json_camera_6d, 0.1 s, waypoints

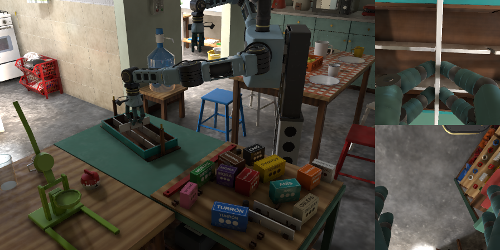R 58 -432 1911, 2 89 45, -16 45 -88, 112, tips 19 -66 131, 19 66 131, -19 66 131, -19 -66 131. L -241 -17 1609, 3 92 39, -65 -28 71, 0, tips 18 7 130, 19 -7 130, -19 -8 131, -19 7 131. Base. Camera 779, -2 -89 -45
{"right": {"position": [0.058, -0.432, 1.911], "rotation": [0.986, 0.053, -0.156, -0.163, 0.445, -0.880], "gripper": 0.112, "thumb": [0.019, -0.066, 0.131], "index": [0.019, 0.066, 0.131], "middle": [-0.019, 0.066, 0.131], "ring": [-0.019, -0.066, 0.131]}, "left": {"position": [-0.241, -0.017, 1.609], "rotation": [-0.763, 0.274, -0.585, -0.646, -0.281, 0.710], "gripper": 0.000, "thumb": [0.018, 0.007, 0.130], "index": [0.019, -0.007, 0.130], "middle": [-0.019, -0.008, 0.131], "ring": [-0.019, 0.007, 0.131]}, "base": [0.000, 0.000, 0.000]}

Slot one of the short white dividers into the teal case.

{"right": {"position": [0.058, -0.432, 1.911], "rotation": [0.986, 0.054, -0.155, -0.163, 0.446, -0.880], "gripper": 0.112, "thumb": [0.019, -0.066, 0.131], "index": [0.019, 0.066, 0.131], "middle": [-0.019, 0.066, 0.131], "ring": [-0.019, -0.066, 0.131]}, "left": {"position": [-0.239, -0.013, 1.612], "rotation": [-0.780, 0.266, -0.566, -0.625, -0.296, 0.722], "gripper": 0.000, "thumb": [0.018, -0.012, 0.120], "index": [0.019, 0.022, 0.110], "middle": [-0.019, 0.023, 0.110], "ring": [-0.019, -0.023, 0.110]}, "base": [0.000, 0.000, -0.001]}
